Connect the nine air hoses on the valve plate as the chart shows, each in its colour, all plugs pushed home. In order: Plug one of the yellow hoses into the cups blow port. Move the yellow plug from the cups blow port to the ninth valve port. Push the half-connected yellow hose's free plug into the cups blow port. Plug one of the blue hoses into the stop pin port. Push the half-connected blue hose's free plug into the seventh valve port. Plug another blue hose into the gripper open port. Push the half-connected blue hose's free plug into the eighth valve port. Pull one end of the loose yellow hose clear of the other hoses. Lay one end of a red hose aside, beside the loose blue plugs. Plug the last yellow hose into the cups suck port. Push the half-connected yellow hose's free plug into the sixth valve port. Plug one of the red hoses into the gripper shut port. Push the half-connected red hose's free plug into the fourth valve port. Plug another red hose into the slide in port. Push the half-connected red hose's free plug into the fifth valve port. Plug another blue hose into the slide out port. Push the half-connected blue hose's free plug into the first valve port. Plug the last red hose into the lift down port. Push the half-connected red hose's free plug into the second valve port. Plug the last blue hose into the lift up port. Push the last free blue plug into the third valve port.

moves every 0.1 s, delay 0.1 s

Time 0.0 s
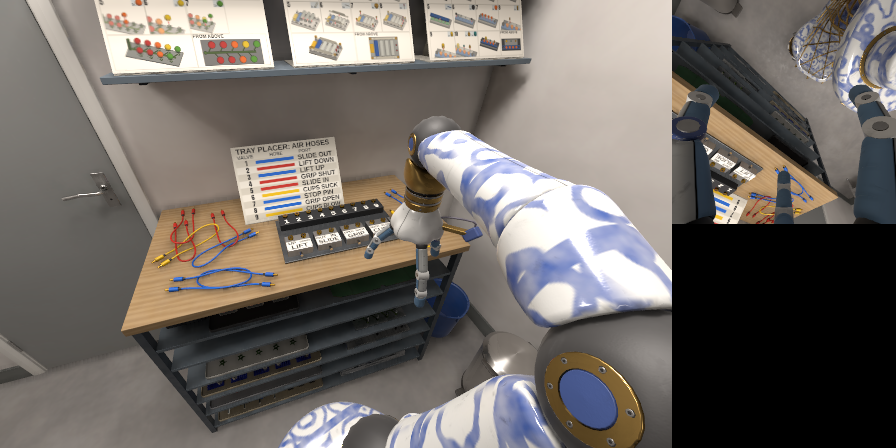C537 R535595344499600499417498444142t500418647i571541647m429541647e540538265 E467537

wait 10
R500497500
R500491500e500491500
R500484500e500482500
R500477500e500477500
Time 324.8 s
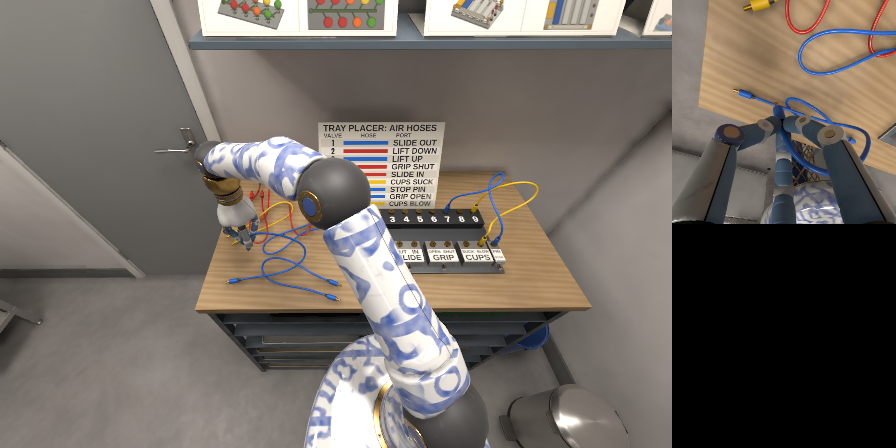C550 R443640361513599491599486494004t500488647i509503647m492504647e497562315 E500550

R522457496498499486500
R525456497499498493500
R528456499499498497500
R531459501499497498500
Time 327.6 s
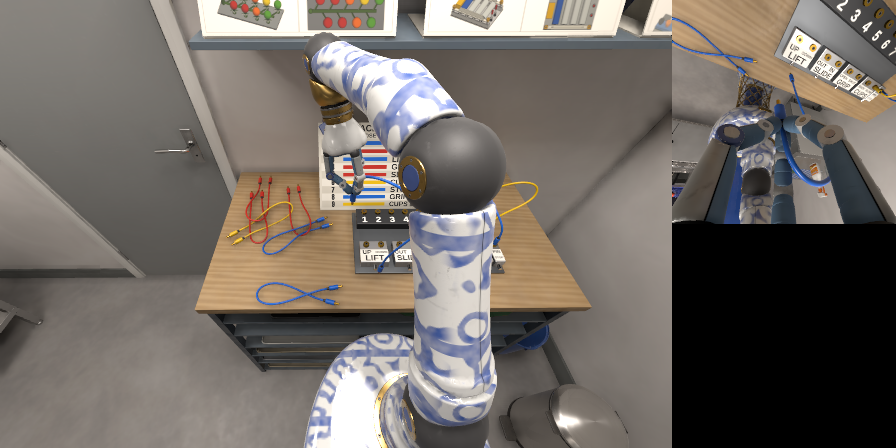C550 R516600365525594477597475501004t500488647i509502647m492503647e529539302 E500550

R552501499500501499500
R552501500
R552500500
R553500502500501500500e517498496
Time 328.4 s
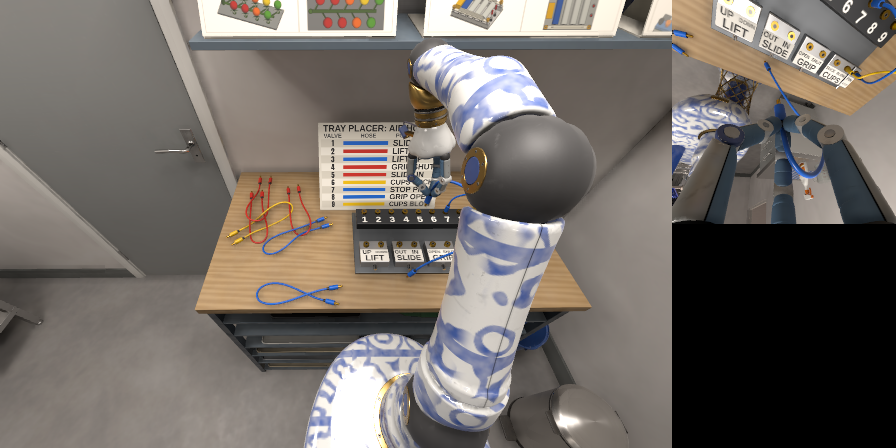C550 R560604366524594476597475499004t500488647i509502647m492503647e543538299 E500550

R539530502
R530539505
R524545507
R516550509
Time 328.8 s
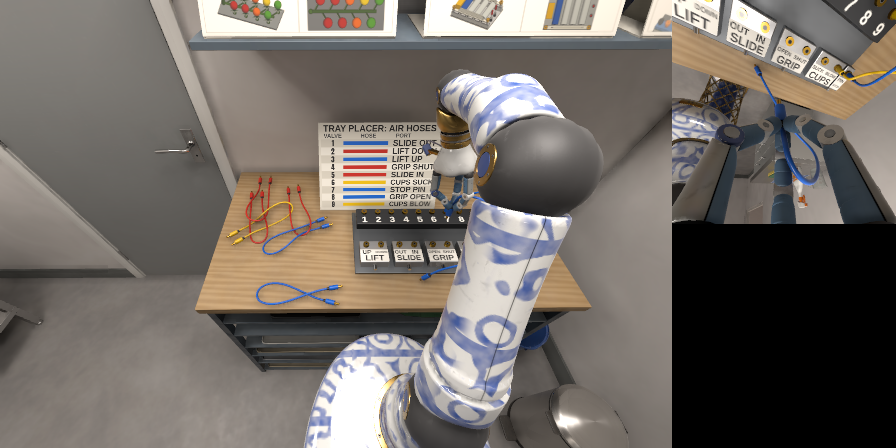C550 R574620368524594475597475499004t500488647i509502647m492503647e547541304 E500550

R508550511
R503549514
R501546516
R501538515
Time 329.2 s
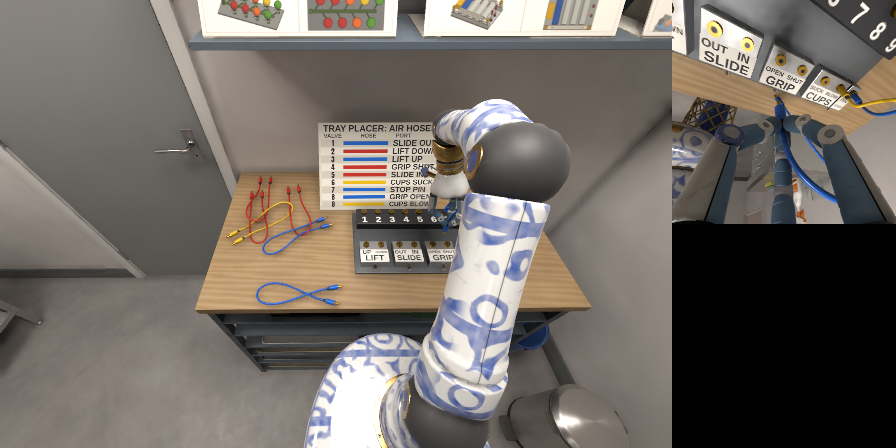C550 R577640374524594475597475499004t500488647i510502647m492503647e550548315 E500550

R501527513
R500514507
hold
hold
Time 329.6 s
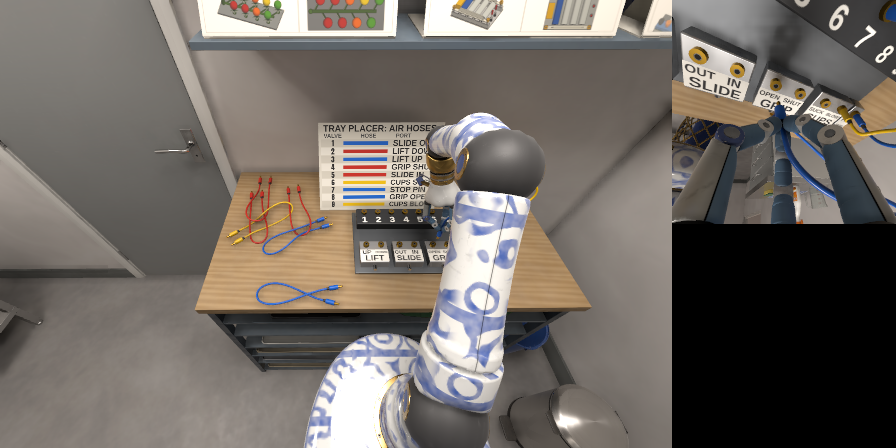C550 R577648377525594476597475499004t500488647i510502647m492503647e550552319 E500550

hold
hold
hold
hold
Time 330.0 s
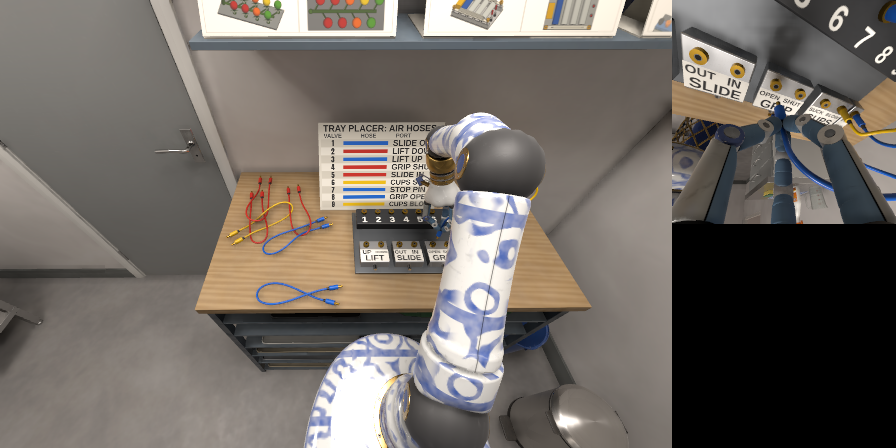C550 R577648377525594476597475499004t500488647i510502647m492503647e550552319 E500550

R497509506
R494517510
R495514508
hold
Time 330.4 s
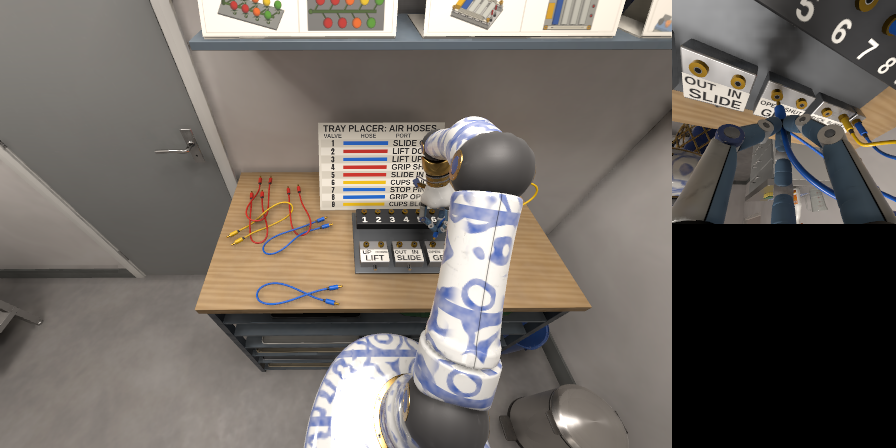C550 R576653380525594476597475499004t500488647i510502647m492503647e550556322 E500550

hold
hold
hold
hold
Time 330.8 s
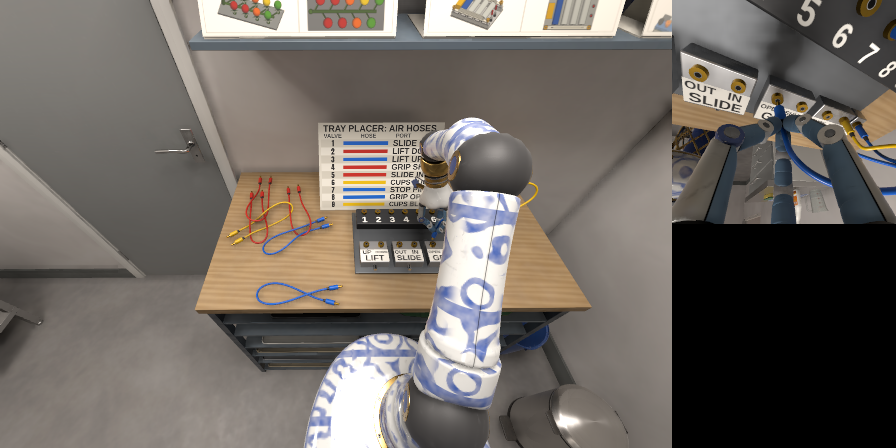C550 R576653380525594476597475499004t500488647i510502647m492503647e550556322 E500550

hold
hold
hold
hold
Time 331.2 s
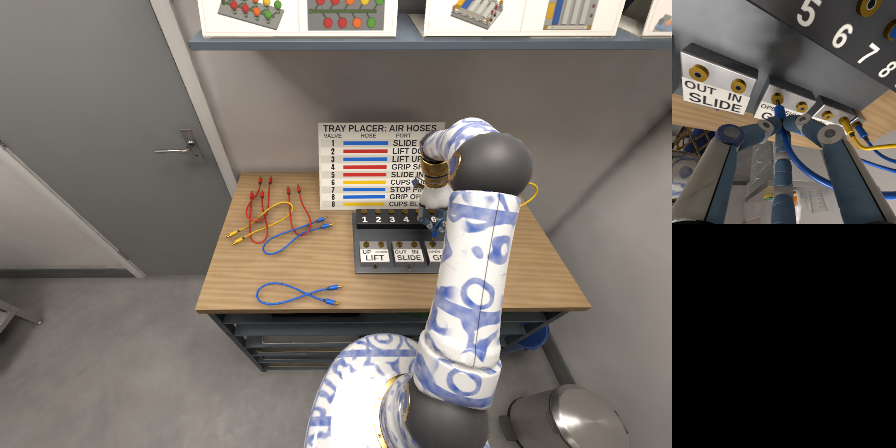C550 R576653380525594476597475499004t500488647i510502647m492503647e550556322 E500550

R501501500
R501503499
R501505498
R501504497
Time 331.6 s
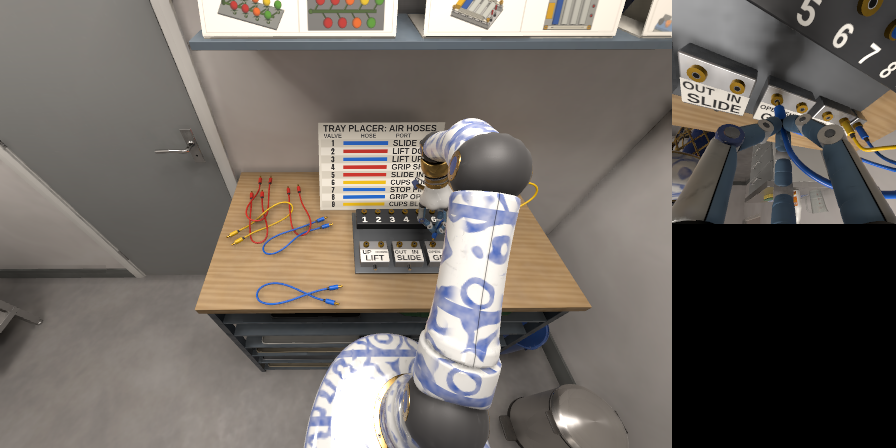C550 R576654379525594476597475499004t500488647i510502647m492503647e550556323 E500550

R502503497
R503503497
R503503497
R502503497
